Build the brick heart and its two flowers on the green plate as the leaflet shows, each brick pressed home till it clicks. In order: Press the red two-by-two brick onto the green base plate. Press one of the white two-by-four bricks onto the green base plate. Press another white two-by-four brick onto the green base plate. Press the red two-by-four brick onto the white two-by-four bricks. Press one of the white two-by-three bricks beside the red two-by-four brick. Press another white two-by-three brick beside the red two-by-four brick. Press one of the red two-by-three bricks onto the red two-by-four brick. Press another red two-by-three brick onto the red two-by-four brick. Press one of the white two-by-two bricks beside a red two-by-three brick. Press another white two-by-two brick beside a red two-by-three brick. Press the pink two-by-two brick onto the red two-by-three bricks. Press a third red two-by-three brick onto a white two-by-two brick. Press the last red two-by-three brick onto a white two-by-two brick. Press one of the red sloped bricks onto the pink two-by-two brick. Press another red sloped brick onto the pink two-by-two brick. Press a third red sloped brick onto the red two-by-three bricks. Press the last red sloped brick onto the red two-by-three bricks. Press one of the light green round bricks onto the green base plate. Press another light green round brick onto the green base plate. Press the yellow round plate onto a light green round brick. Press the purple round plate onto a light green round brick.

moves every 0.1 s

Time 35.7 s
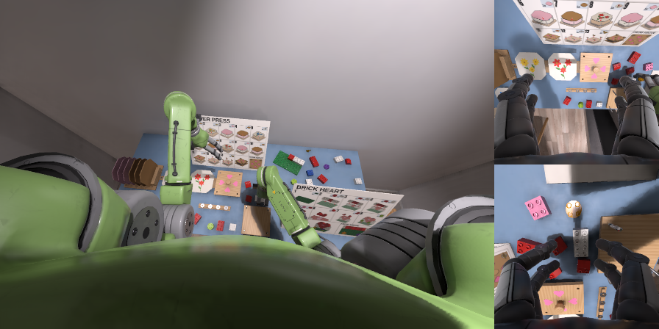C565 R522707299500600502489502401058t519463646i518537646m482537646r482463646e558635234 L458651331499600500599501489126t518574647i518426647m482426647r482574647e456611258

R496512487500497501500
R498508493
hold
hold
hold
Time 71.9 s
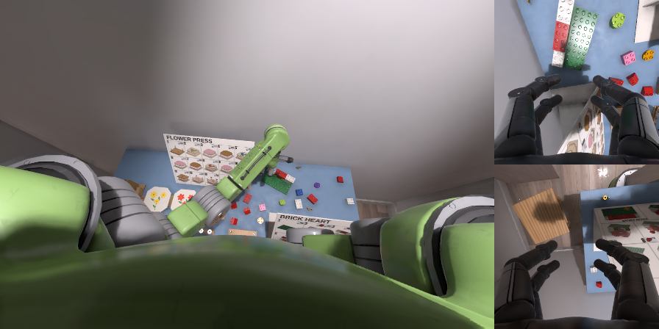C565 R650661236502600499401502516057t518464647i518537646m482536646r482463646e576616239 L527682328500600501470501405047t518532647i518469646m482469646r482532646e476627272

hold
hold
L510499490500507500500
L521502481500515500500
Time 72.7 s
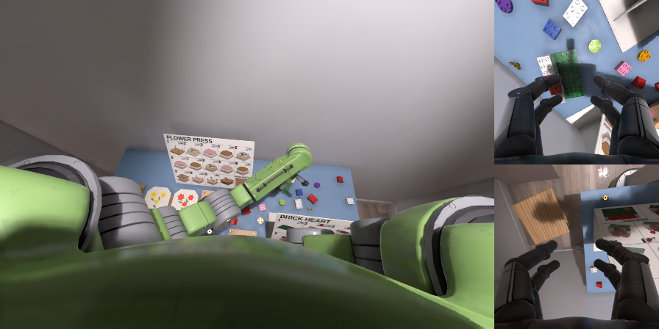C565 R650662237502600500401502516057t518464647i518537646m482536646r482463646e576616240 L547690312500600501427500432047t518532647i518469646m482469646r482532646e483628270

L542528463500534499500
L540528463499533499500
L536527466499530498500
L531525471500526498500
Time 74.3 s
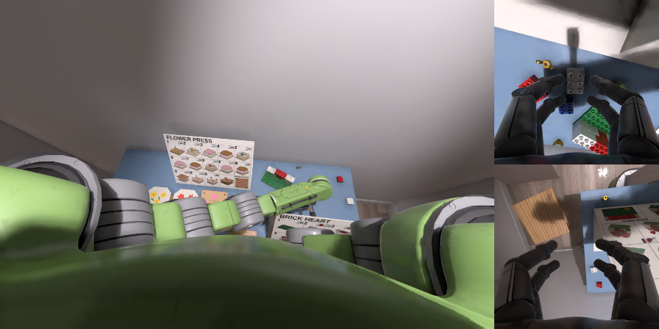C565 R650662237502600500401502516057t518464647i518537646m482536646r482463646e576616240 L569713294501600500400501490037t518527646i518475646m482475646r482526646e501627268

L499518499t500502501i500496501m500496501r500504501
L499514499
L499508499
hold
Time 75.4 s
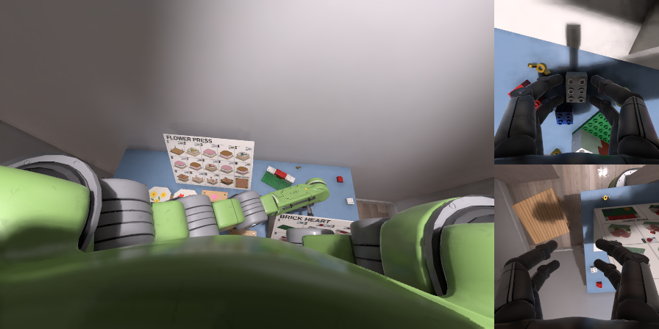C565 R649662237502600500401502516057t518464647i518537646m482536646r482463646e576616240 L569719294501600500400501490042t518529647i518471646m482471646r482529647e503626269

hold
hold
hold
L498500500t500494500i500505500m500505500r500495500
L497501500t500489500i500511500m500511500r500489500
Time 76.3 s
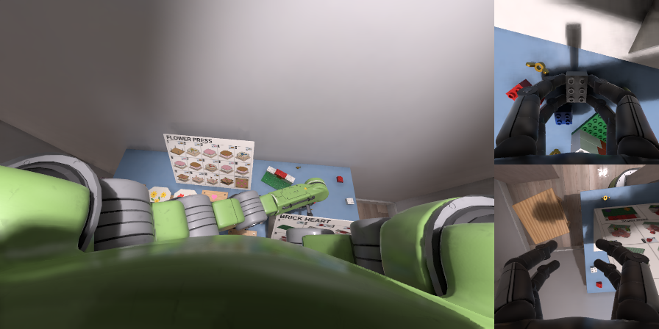C565 R650662237502600500401502516057t518464647i518537646m482536646r482463646e576616240 L569719295501600500400501490028t518522647i518478647m482478647r482522647e503626269

L498489500t500490495i500513494m500513494r500488494
L499476501t500490497m500512496r500488496
L496472504500496500500t500491497
L493473510500491500500
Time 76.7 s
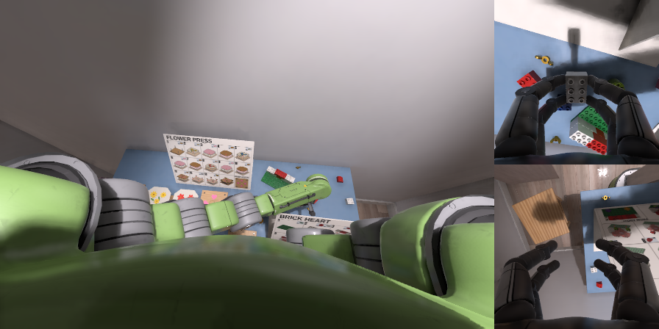C565 R649662237502600500401502516057t518464647i518537646m482536646r482463646e576616240 L568710296501600500401501486027t518521646i518478646m482479646r482522646e499627268

L485477522500486500500
L477480534500482500500
L470485542500478500500
L466489546500475501500e485503514
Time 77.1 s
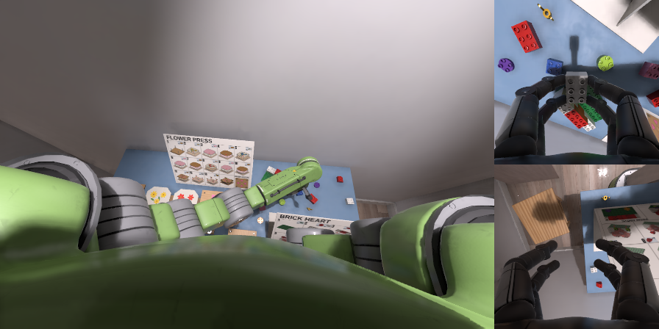C565 R650661237502600500401502516057t518464647i518537646m482536646r482463646e576616240 L557702311502600500409502458027t518521646i518478646m482479646r482522646e492628272

L465493548500475501500
L466496548500475501500
L468498544501476501500
L470500539501479500500
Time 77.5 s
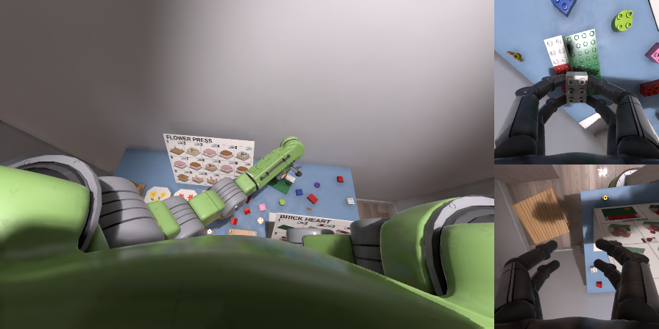C565 R650661236502600500401502516057t518464647i518537646m482536646r482463646e576616239 L543700331501600500430501428027t518521646i518478646m482479646r482522646e487628279

L475502531501483500500
L480504524501487500500
L487505516501491500500
L491507510500493500500
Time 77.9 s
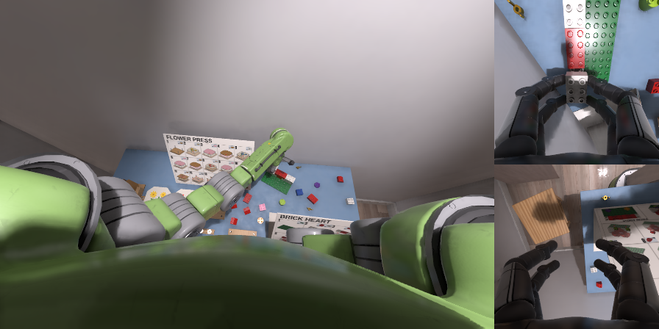C565 R650661236502600500401502516057t518464647i518537646m482536646r482463646e576616239 L536702340501600501445501417027t518521646i518478646m482479646r482522646e485627284

L494509506500495500500
L497511503501497500500
L499514500
L500514500
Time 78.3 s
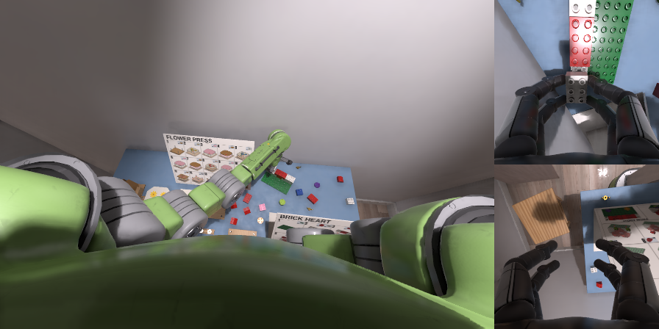C565 R650661236502600500401502516057t518464647i518537646m482536646r482463646e576616239 L535707342501600501448501414027t518521646i518478646m482479646r482522646e486627286

L500510499500500500500
hold
hold
hold
L500500496t500488496i500516494m500515495r500485495
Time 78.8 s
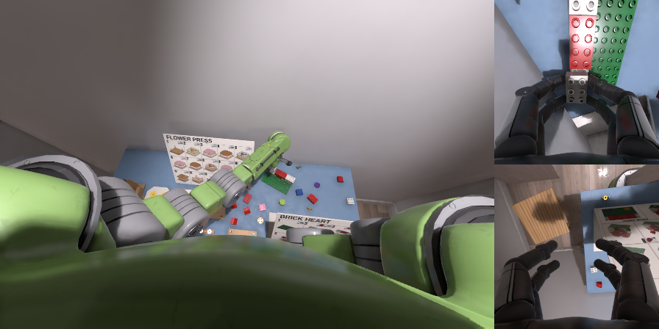C565 R650661236502600500401502516057t518464647i518537646m482536646r482463646e576616239 L535710342501600501448501414027t518521646i518478646m482479646r482522646e486627286

L501502494500502500500t500480492i500527488m500527489r500474489
L500502494t500474488i500535482m500534483r500466483
L500501496
L499501498m500534483
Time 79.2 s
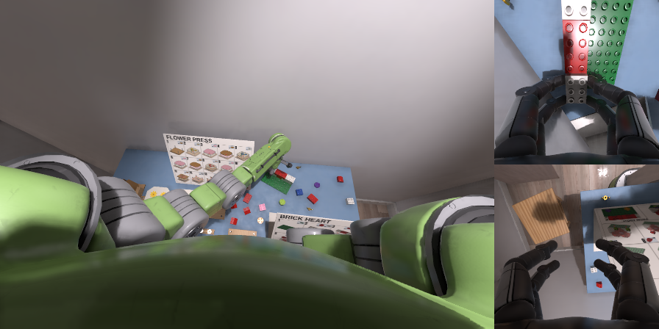C565 R650661236502600500401502516057t518464647i518537646m482536646r482463646e576616240 L536711340500600501447501415025t518520646i518479646m482479646r482521646e486627285

L499501499
L499501500
L499501500
hold
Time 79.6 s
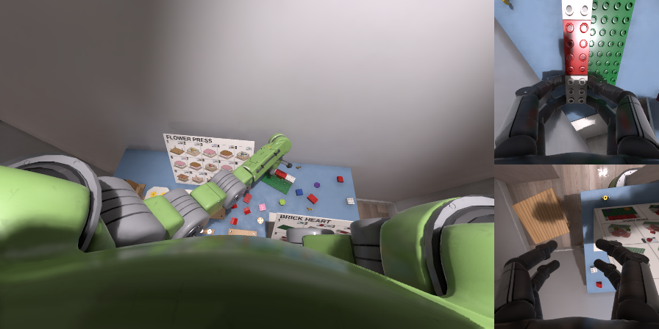C565 R650661236502600500401502516057t518464647i518537646m482536646r482463646e576616240 L536712340501600501447501415025t518520646i518479646m482479646r482521646e487627286

hold
hold
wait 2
L498499499
hold
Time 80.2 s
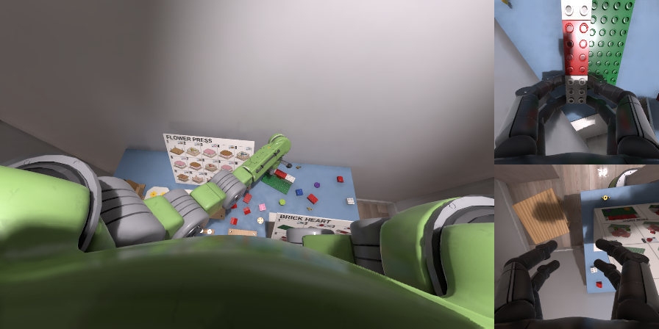C565 R650661236502600500401502516057t518464647i518537646m482536646r482463646e576616240 L535712340501600501447501415025t518520646i518479646m482479646r482521646e486627285

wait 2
L499500499
L499501499
L499502499
L499503499
L499506499
L499509499
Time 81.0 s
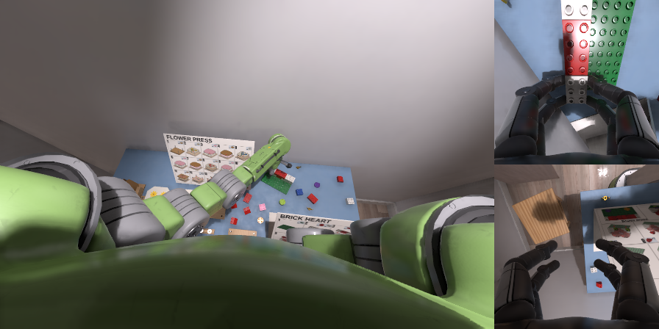C565 R650661237502600500401502516057t518464647i518537646m482536646r482463646e576616240 L536712341501600501447501415025t518520646i518479645m482480646r482521646e487627286

L498511498
L498512499
hold
L498510498
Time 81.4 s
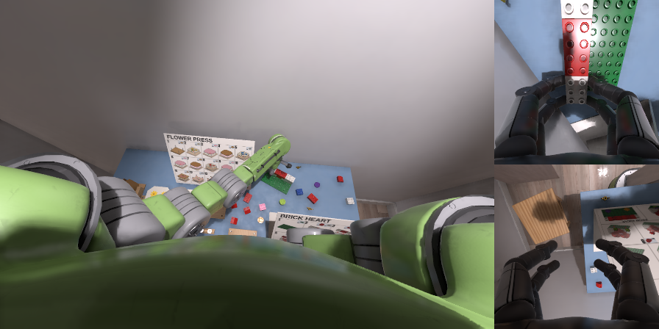C565 R650661237502600500401502516057t518464647i518537646m482536646r482463646e577616241 L536713341501600501447501415025t518520646i518479645m482480645r482521645e488627287

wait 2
L498508499t500487495i500519493m500518493r500482493
L498506499t500499500i500501500m500501500r500499500
L498504498t500501500i500499500m500499500r500501500
L498502498t500501500i500499500m500499500
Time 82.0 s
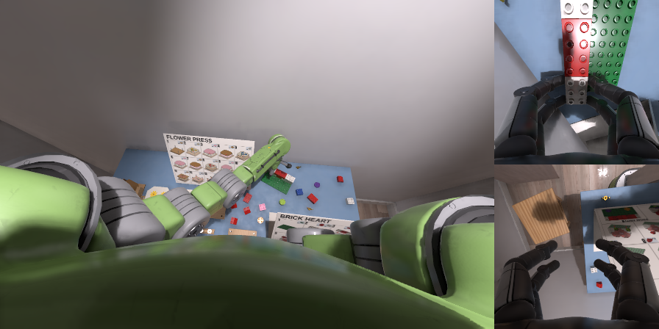C565 R650661237502600500401502516057t518464647i518537646m482536646r482463646e576616240 L535713340501600501447501415029t518522646i518477646m482477646r482523646e487627286

Lt500502500i500499500m500499500r500501500
L499498499t500502500i500498500m500498500r500502500
L499490498t500509500i500491500m500491500r500509500
L499482498t500513500i500487500m500487500r500514500
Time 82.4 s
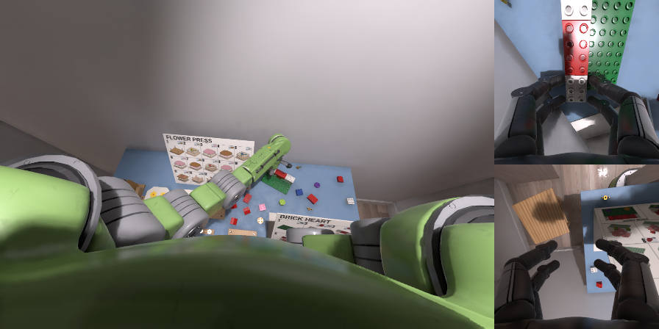C565 R650661236502600500401502516057t518464647i518537646m482536646r482463646e576616239 L535711340501600501447501415041t518528646i518471646m482472646r482528646e486627285

L500482496500501500500i500490501r500511501
L503485495500502500500m500493501
L507483492500504500500
L511479489500507500500i500499500
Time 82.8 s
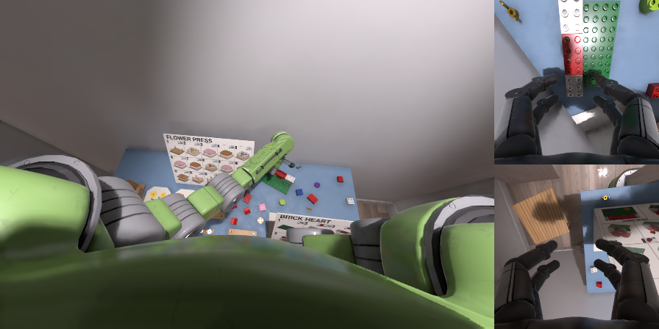C565 R650661236502600500401502516057t518464647i518537646m482536646r482463646e576616239 L538703337501600501443502418056t518536646i518464647m482463647r482537647e486627283

L511480488499507500500
L509484488499506500500
L505491493
hold
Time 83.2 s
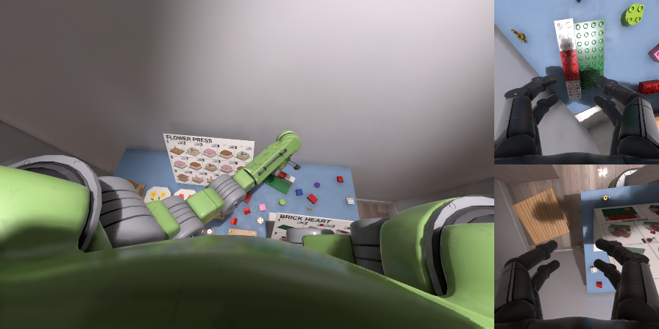C565 R650661237502600500401502516057t518464647i518537646m482536646r482463646e576616240 L541698334501600501437501422057t518536646i518463647m482463647r482537647e486626281

hold
hold
hold
B499497500
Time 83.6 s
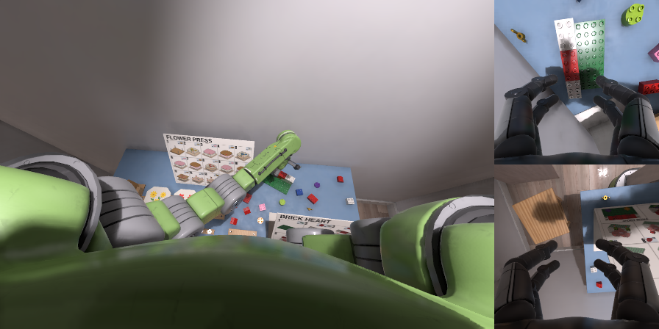C565 R650661236502600500401502516057t518464647i518537646m482536646r482463646e576616239 L541698334501600500437501422057t518536646i518463647m482463647r482537647e487626281

B494489500
B488478500
B482467500
B477459500
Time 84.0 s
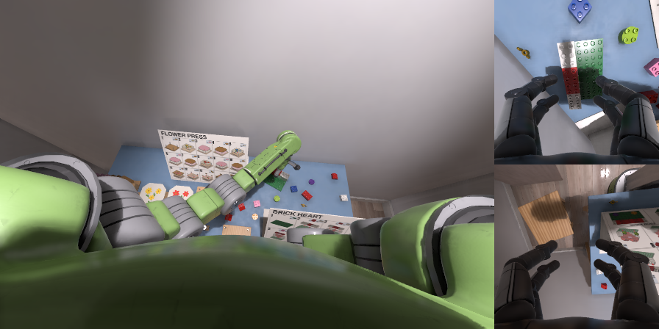C565 R651660235503600499401503516057t518464647i518537646m482536646r482463646e576616239 L543698333502600500437501422057t518536646i518463647m482463647r482537647e487626281

L504499496 B474453500
B474451501
B475453501
B477458500
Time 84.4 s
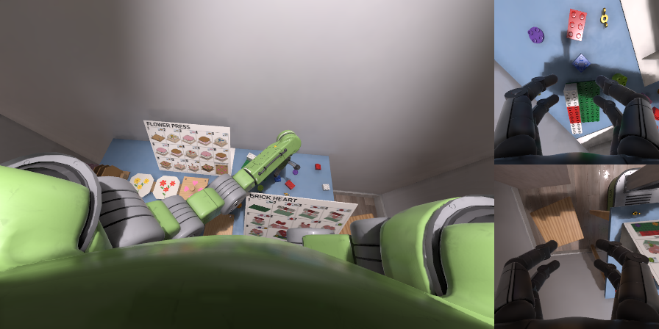C565 R649662237502600500401502516057t518464647i518537646m482536646r482463646e572616242 L540698335501600501437501422057t518536646i518463647m482463647r482537647e483626284

B481465500
B487476500
B493487500
hold
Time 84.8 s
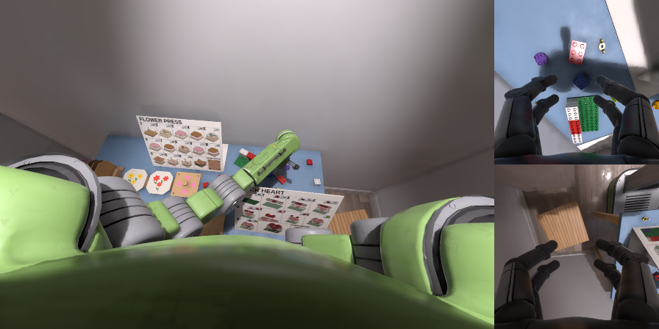C565 R648661237502600500401502516057t518464647i518537646m482536646r482463646e573616241 L540698335501600501437501422057t518536646i518463647m482463647r482537647e484626282

hold
hold
hold
hold
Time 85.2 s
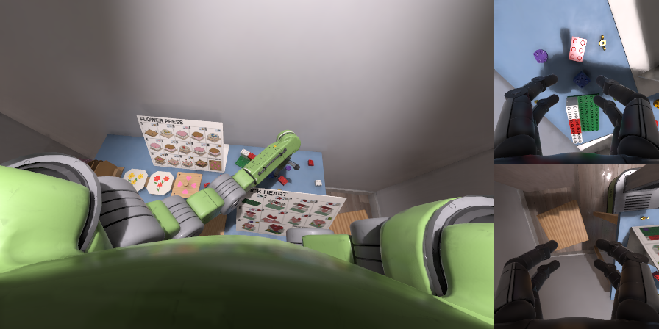C565 R650661236502600499401502516057t518464647i518537646m482536646r482463646e577616239 L542698334501600500437501422057t518536646i518463647m482463647r482537647e488626280

hold
hold
hold
hold
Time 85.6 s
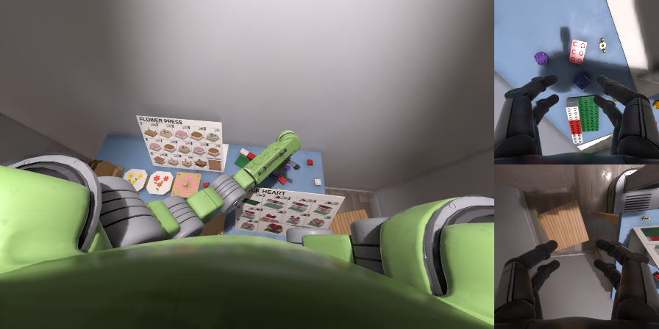C565 R649661237502600500401502516057t518464647i518537646m482536646r482463646e575616240 L541698334501600500437501422057t518536646i518463647m482463647r482537647e486626281

hold
L505505494500503500500t500496501i500505500m500505500r500495500
L513511487500507500500
L516517484500509500500t500498500m500504499r500496499
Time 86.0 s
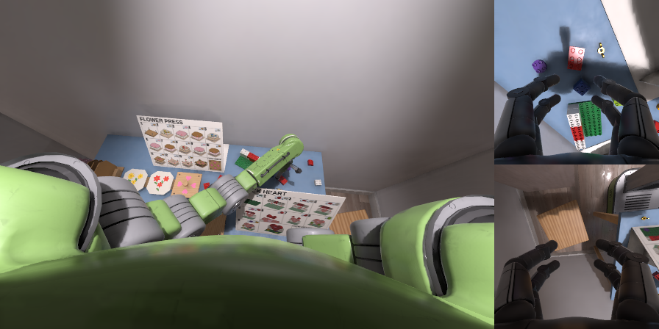C565 R650661236502600500401502516057t518464647i518537646m482536646r482463646e576616239 L545701331501600500432501427050t518533647i518467647m482466647r482533647e488626281

L516519486501509499500t500490498i500515497m500515497r500485497
R499499499 L513516488501508499500t500499500i500501500m500501500r500499500
L510510491500506499500
L506504495500504499500
